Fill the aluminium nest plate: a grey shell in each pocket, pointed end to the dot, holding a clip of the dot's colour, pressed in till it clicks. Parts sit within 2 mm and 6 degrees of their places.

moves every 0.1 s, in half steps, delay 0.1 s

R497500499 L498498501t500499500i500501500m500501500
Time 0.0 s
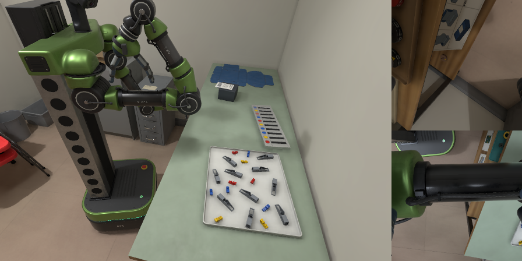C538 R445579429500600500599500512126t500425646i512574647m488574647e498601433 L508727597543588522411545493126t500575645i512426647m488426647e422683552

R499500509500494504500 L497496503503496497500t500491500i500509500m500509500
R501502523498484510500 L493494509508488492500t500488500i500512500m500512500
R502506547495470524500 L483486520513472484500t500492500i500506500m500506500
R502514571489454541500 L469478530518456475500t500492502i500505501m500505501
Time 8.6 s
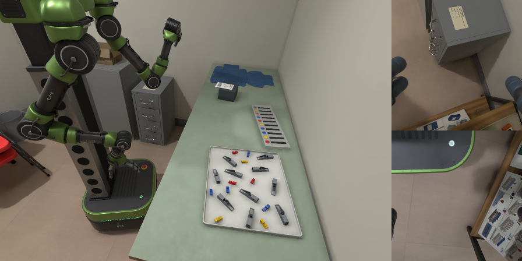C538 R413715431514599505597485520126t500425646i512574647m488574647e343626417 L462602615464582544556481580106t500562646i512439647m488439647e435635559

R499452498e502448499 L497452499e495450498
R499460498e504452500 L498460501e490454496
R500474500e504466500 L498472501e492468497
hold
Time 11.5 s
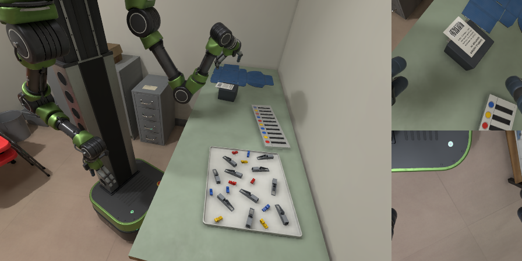C538 R391705412514599494585485450126t500425646i512574647m488574647e331615448 L552592515503582557596481521106t500562646i512439647m488439647e493625491

B517497418
B517497421
B517497423
B516497427
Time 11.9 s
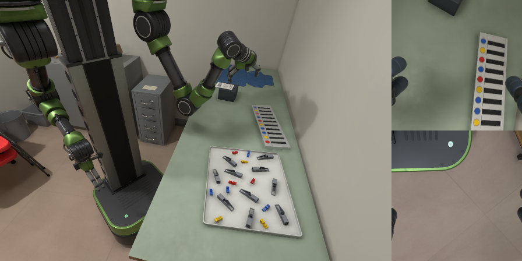C538 R381705410512599491570485430126t500425646i512574647m488574647e332615460 L562592470517582554598481497106t500562646i512439647m488439647e499625462

B515497431
B513497436
B512497441
B511498446
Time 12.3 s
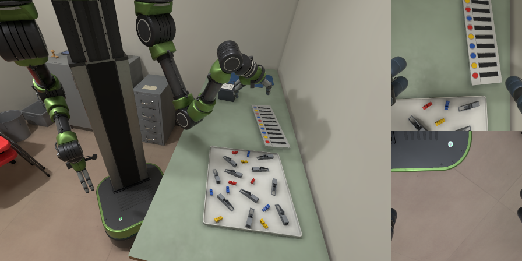C538 R373705410510599489554485417126t500425646i512574647m488574647e335615469 L563592431528582550595481477106t500562646i512439647m488439647e499625436

B510498452
B509499459
B508499466
B506499473
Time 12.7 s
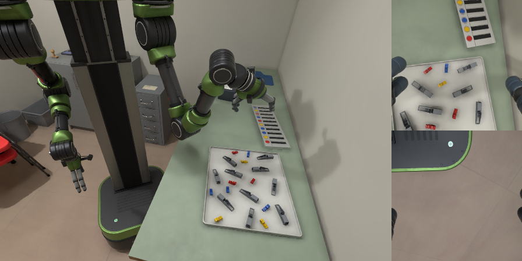C538 R367705411508599487541485410126t500425646i512574647m488574647e338615475 L557592404535582545591481463106t500562646i512439647m488439647e496625418

B504499480
B502500488
hold
hold
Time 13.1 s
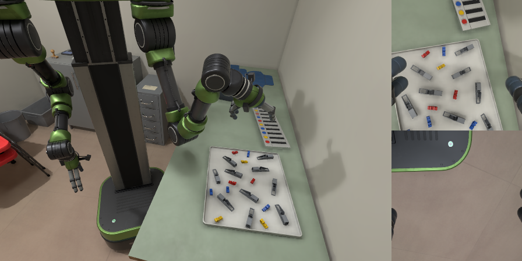C538 R364705412507599487535485408126t500425646i512574647m488574647e340615478 L554592392538582542588481457106t500562646i512439647m488439647e494625411

hold
hold
hold
L501486502501504497500t500492500i500508500m500508500
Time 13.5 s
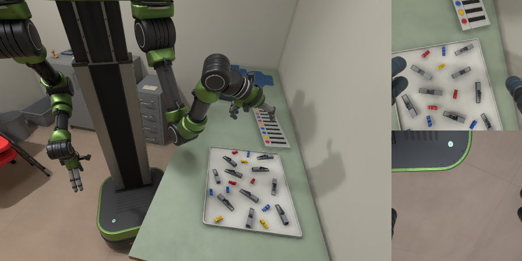C538 R365705412507599487535485408126t500425646i512574647m488574647e340615478 L554592393538582542588481457106t500562646i512439647m488439647e494625411

L504476505507508497500t500488500i500511500m500511500
L515482509530522500500t500488500i500511500m500511500
L526500511558536508500t500489500i500511500m500511500
L535516507580548514500t500488500i500511500m500511500
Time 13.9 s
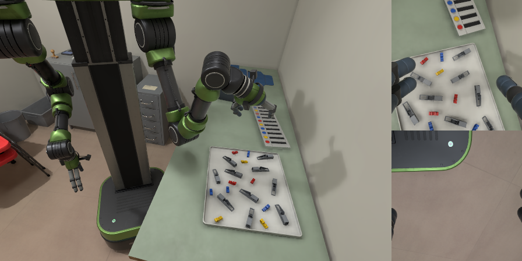C538 R365705412507599487535485408126t500425646i512574647m488574647e340615478 L556589393542578547585485449084t500551646i512450647m488450647e494624410

L542522502589552516500t500488500i500511500m500511500
L547526493592556517500t500488500i500512500m500512500
L548528486592558517500t500488500i500512500m500512500
L549528477590560518500t500488500i500512500m500512500
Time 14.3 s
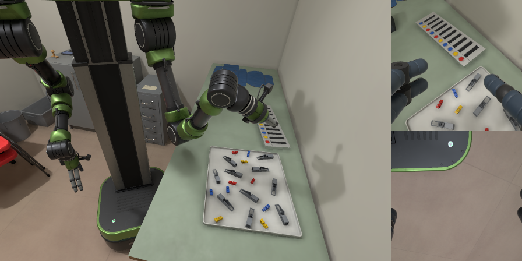C538 R365705412507599487535485408126t500425646i512574647m488574647e340615478 L564593394553552567565526428056t500537646i512463647m488463647e493626413

L549528466588562519500t500488500i500512500m500512500
L548530456587564520500t500488500i500513500m500513500
L549532447585566521500t500496499i500503499m500503499
L547532437582570519500t500488496i500510497m500510497
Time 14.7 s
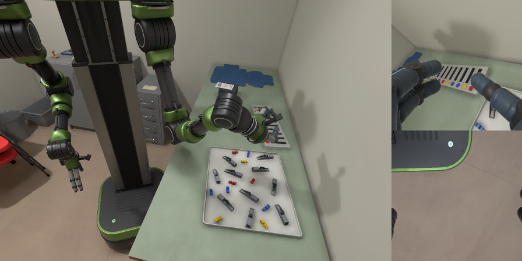C538 R365705412507599487535485408126t500425646i512574647m488574647e340615478 L573597388573524564534569436028t500522646i512477647m488477647e490628416

L546532428580570518500t500497499i500503499m500503499
L539532418577572517500t500490497i500509498m500509498
L534534412574574516500t500503502i500500501m500500501
L527534404573576514500t500498500i500502500m500502500
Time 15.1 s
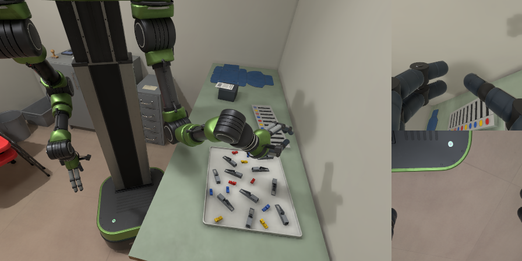C538 R365705412507599487535485408126t500425646i512574647m488574647e340615478 L581602374592509537504595468014t500515643i512484645m488484645e489629418

L522532399571576513500t500505502i500497501m500497501
L515532396570578512500i500498501m500498501
L507532393567578511500
L497532395567580509500
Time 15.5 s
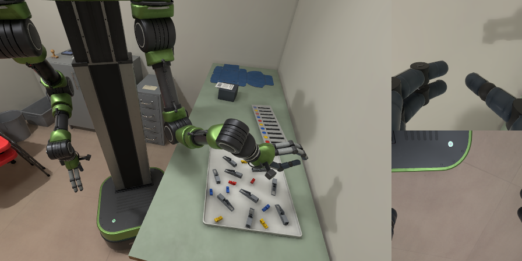C538 R365705412507599487535485408126t500425646i512574647m488574647e340615478 L585608356600509497491599511019t500518645i512482646m488482646e489629418

L488532394564580508500
L478534401565582505500
L471534406564584503500
L461534414563586499500
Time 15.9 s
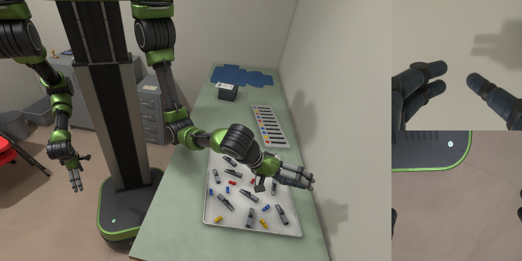C538 R365705412507599487535485408126t500425646i512574647m488574647e340615478 L583615337588522458502587549020t500519645i512482646m488482646e490628415

L456534421563586499500
L449536435564588497500
L442534446563588495500
L438536461561590491500
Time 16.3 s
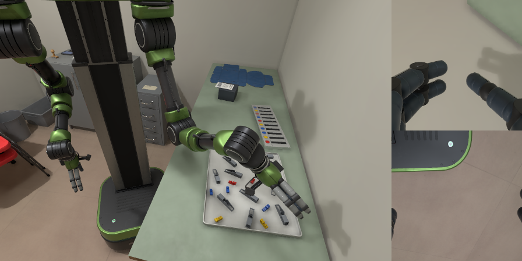C538 R365705412507599487535485408126t500425646i512574647m488574647e340615478 L575621323559543432534564569020t500519645i512482646m488482646e492626412

L437538475561590489500
L437538490562590487500
L441538503561590485500
L445538519562590482500
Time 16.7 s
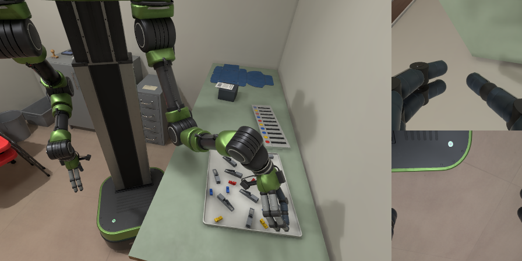C538 R365705412507599487535485408126t500425646i512574647m488574647e340615478 L564628319525566430572536560020t500519645i512482646m488482646e494625411

L450540530562592482500
L457542542561590481500
L465542550560590479500
L476544556560590479500
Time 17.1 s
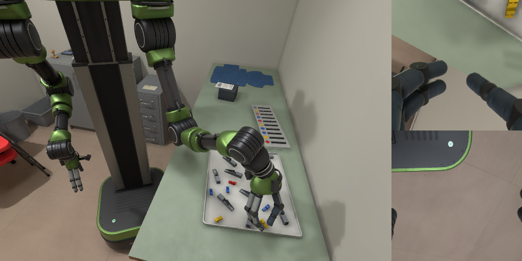C538 R365705412507599487535485408126t500425646i512574647m488574647e340615478 L555636324501587451597511522020t500519645i512482646m488482646e494624410

L486544558560588479500
L495546554558582482500
L501548548553570486500
L503546533541548494500
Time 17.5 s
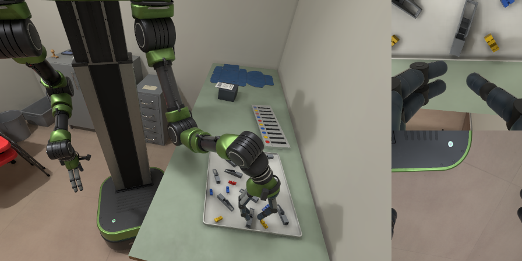C538 R365705412507599487535485408126t500425646i512574647m488574647e340615478 L552644334495599486597501474020t500519645i512482646m488482646e494625411

L503540518526528500500
L501526508513512501500
L500514504
hold
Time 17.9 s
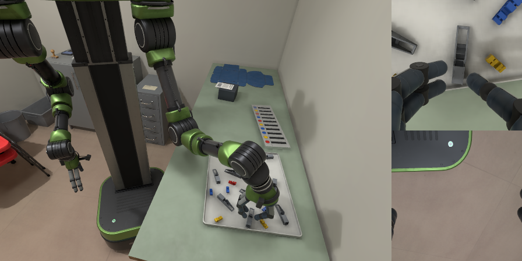C538 R365705412507599487535485408126t500425646i512574647m488574647e340615478 L553651337495600502591505459020t500519645i512482646m488482646e494624410

hold
hold
L501502502
L502506504500498500500
L502512504
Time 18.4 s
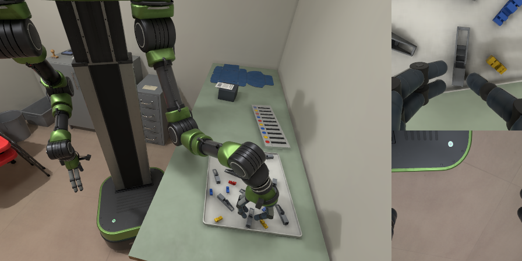C538 R365705412507599487535485408126t500425646i512574647m488574647e340615478 L553652337495600502591505459020t500519645i512482646m488482646e494624410

L500516504
L499520503
L499522503
L500520500
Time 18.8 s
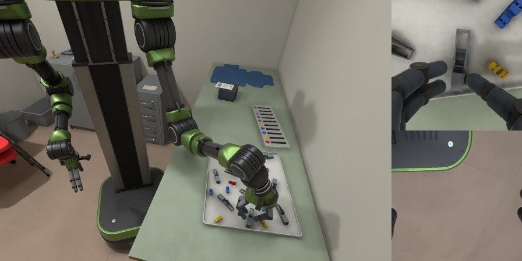C538 R365705412507599487535485408126t500425646i512574647m488574647e340615478 L553654338495600502591505459020t500519645i512482646m488482646e494625411

L498514501
L498508501
hold
hold
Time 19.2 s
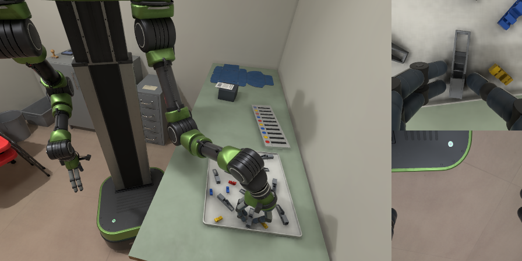C538 R365705412507599487535485408126t500425646i512574647m488574647e340615478 L553657337495600502591505459020t500519645i512482646m488482646e493625412

hold
Lt500497500i500504500m500504500
Lt500496500
Lt500496500i500505500m500505500
Lt500496500i500505500m500505500
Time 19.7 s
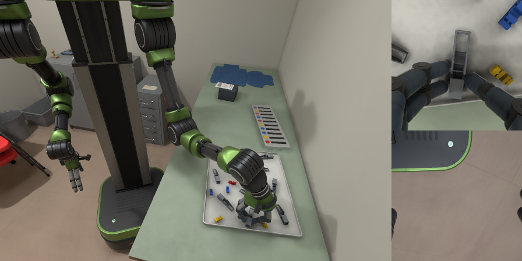C538 R365705412507599487535485408126t500425646i512574647m488574647e340615478 L553658337495600502591505459015t500516645i512485646m488485646e493625412

Lt500501500i500505500m500505500
Lt500498499i500501499m500501499
Lt500495498i500502499m500503499
Lt500490497i500504498m500504498
L499496503t500491497i500505498m500505498
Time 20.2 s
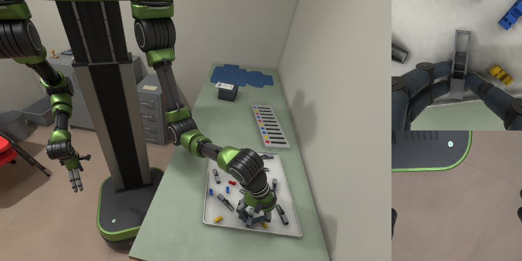C538 R365705412507599487535485408126t500425646i512574647m488574647e340615478 L553658337495600502591505459012t500516645i512487647m488487647e493625412

L499478503i500506498m500506498
L503458507500496500500i500507497m500507497
L520432533498484501500
L541420565498466501500
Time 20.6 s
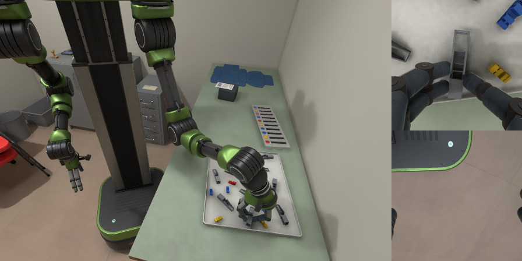C538 R365705412507599487535485408126t500425646i512574647m488574647e340615478 L553655338495600502591505460011t500514645i512486646m488486647e493625411

L561422598498448501500
L572436619498434501500
L580452631498426501500
L581464635498422501500
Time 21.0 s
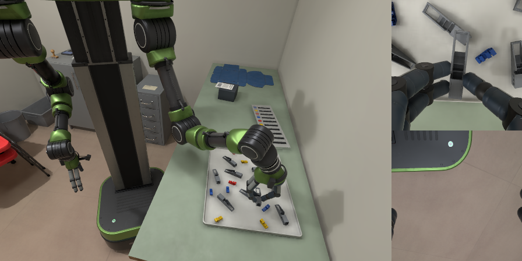C538 R365705412507599487535485408126t500425646i512574647m488574647e340615478 L562643351495600499599505484010t500514645i512487646m488487646e498624413

L582474637498420501500
L584480636497420499500
L584486636497420499500
L585490638499420498500
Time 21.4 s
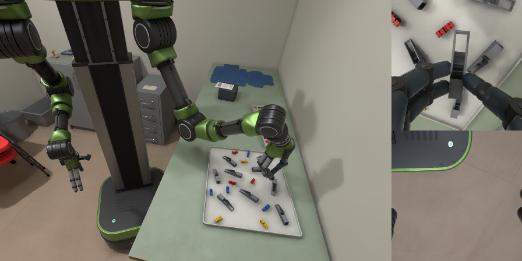C538 R365705412507599487535485408126t500425646i512574647m488574647e340615478 L576638374496600495595506529010t500514645i512487646m488487646e504624419

L582496637499420498500
L582500637498420496500
L582506637498422494500
L582512637498424490500
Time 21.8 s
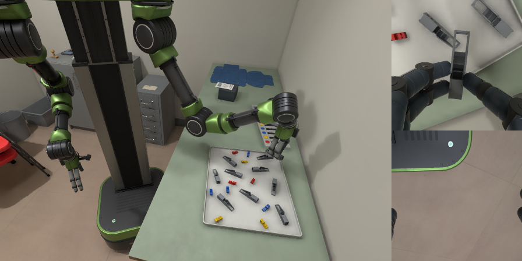C538 R365705412507599487535485408126t500425646i512574647m488574647e340615478 L591637396500600492572506569010t500514645i512487646m488487646e512622425

L582520637500426489500
L578530632500428489500
L570540620499432494500
L561548602499440498500
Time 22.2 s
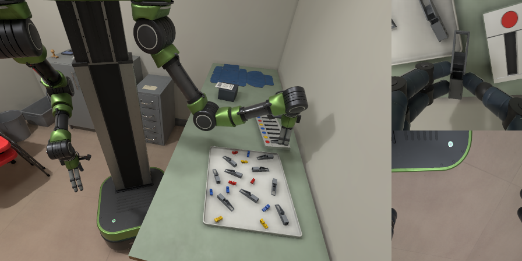C538 R365705412507599487535485408126t500425646i512574647m488574647e340615478 L605640419508599492535505593010t500514645i512487646m488487646e520619432

L543548571499456503500
L524540542500472504500
L510524518
L501512506
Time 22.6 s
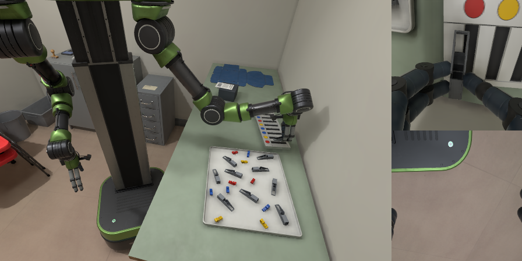C538 R365705412507599487535485408126t500425646i512574647m488574647e340615478 L614648433509599494507505600010t500514645i512487646m488487646e526615437

hold
L498500501500500500500
L498498501
hold
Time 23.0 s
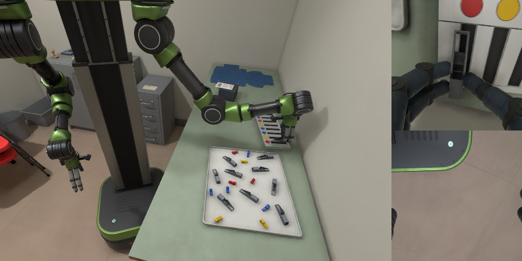C538 R365705412507599487535485408126t500425646i512574647m488574647e340615478 L614650434509599494505505600010t500514645i512487646m488487646e527615437

hold
hold
L497496499
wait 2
L498500505
L498504510
L498508512
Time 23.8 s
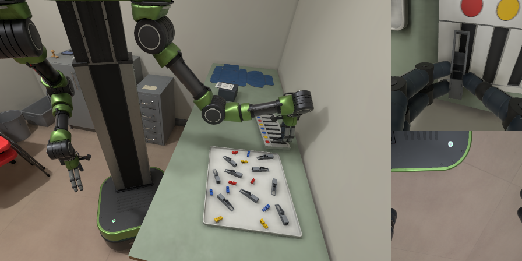C538 R365705412507599487535485408126t500425646i512574647m488574647e340615478 L614650434509599494505505600010t500514645i512487646m488487646e527615437

L499512507
L497514503
L496516502
L496514500501500502500
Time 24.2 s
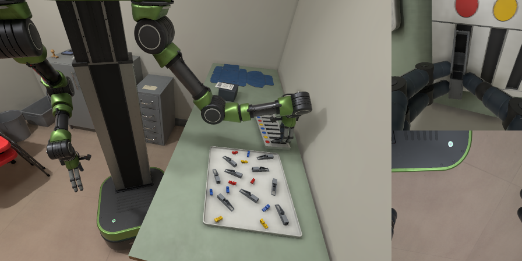C538 R365705412507599487535485408126t500425646i512574647m488574647e340615478 L614652436509599494505505600010t500514645i512487646m488487646e526616438

L496510500
L494506501500500504500
L494504501501500506500
L496502502499500509500
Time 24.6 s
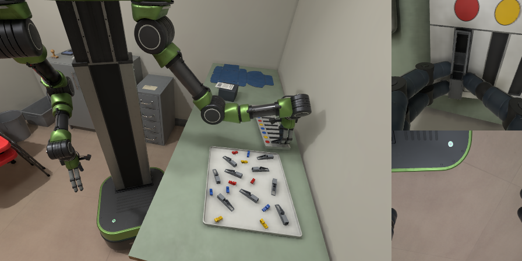C538 R365705412507599487535485408126t500425646i512574647m488574647e340615478 L613654436507600494505505600010t500514645i512487646m488487646e526616438

L498500501499500509500
hold
hold
hold
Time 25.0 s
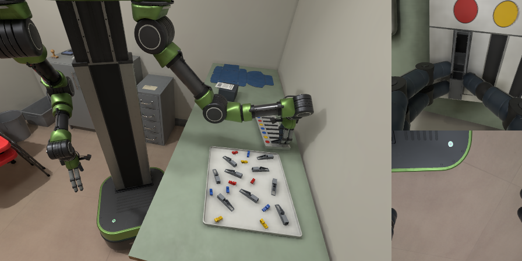C538 R365705412507599487535485408126t500425646i512574647m488574647e340615478 L613655436502600494505506600010t500514645i512487646m488487646e528614438

Lt500494498i500504499m500505499
Lt500498500i500501500m500502500
Lt500501500i500499500m500499500
Lt500502500i500498500m500498500
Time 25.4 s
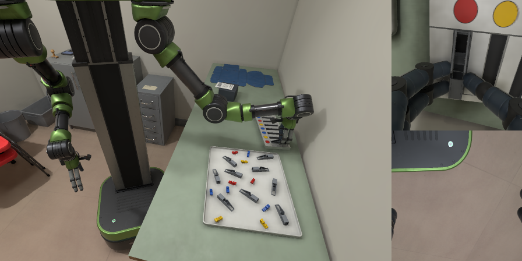C538 R365705412507599487535485408126t500425646i512574647m488574647e340615478 L613655436502600494505506600012t500515645i512486646m488486647e528614438

Lt500503500i500497500m500497500
hold
Lt500502500
Lt500502500
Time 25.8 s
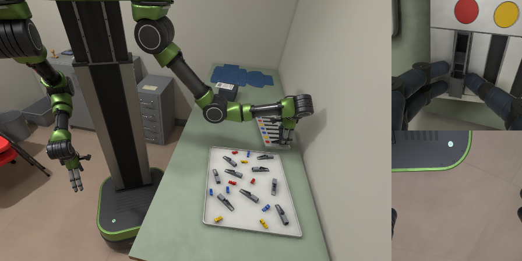C538 R365705412507599487535485408126t500425646i512574647m488574647e340615478 L613655435502600494505506600016t500517645i512484647m488484647e528614438

L500496500
L500480500m500500499
L497458497500504500500
L487430475502524499500m500499500
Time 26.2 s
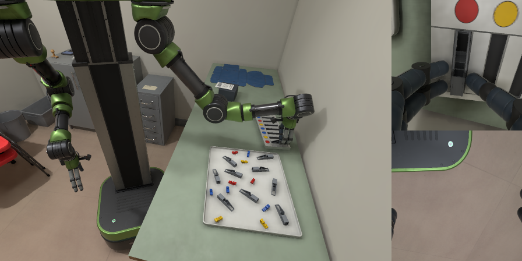C538 R365705412507599487535485408126t500425646i512574647m488574647e340615478 L613653435502600494505506600018t500519645i512483647m488483646e528614438

L474414448502546499500i500499500
L462420421500570500500
L455436404501586502500m500499500
L451458395502596504500
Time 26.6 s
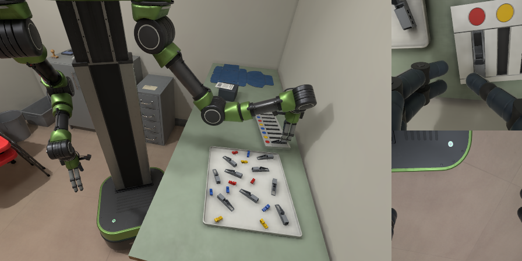C538 R365705412507599487535485408126t500425646i512574647m488574647e340615478 L609641426501600494532505595019t500519645i512483647m488483646e526615435

L449472389501600502500
L448484387501600502500
L447492386500600500500
L447502386500600500500
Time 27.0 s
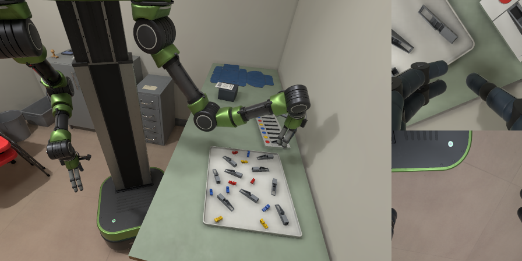C538 R365705412507599487535485408126t500425646i512574647m488574647e340615478 L601636408496600496579505561019t500519645i512482647m488482646e520619429

L445512386500600500500
L446524388500598500500
L448536392500596500500
L452550403500586500500
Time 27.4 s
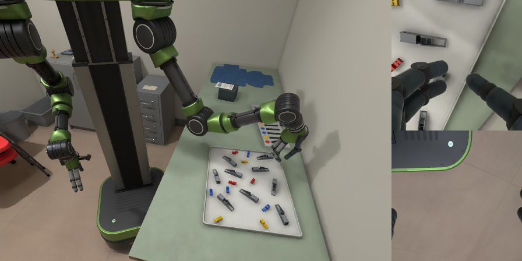C538 R365705412507599487535485408126t500425646i512574647m488574647e340615478 L592639388495600500600505507019t500519645i512482647m488482646e512622425

L459560418498574501500
L472558444498550501500
L484548468
L493530488
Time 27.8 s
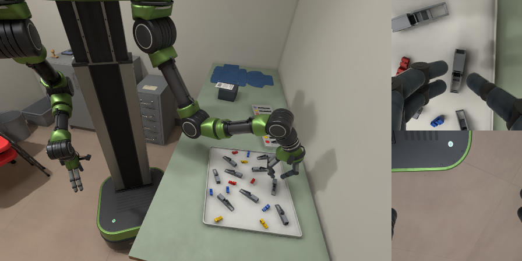C538 R365705412507599487535485408126t500425646i512574647m488574647e340615478 L586648375495600503594506468019t500519645i512482647m488482646e507624423

L497514497497502499500
hold
hold
L498498501500500500500
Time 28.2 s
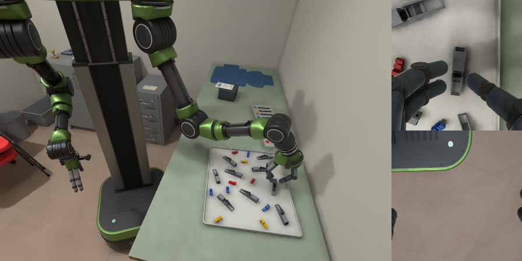C538 R365705412507599487535485408126t500425646i512574647m488574647e340615478 L586651374495600502594505466019t500519645i512482647m488482646e505625424

hold
L498502501
L497508503
L497516503
L497524503
L498526501
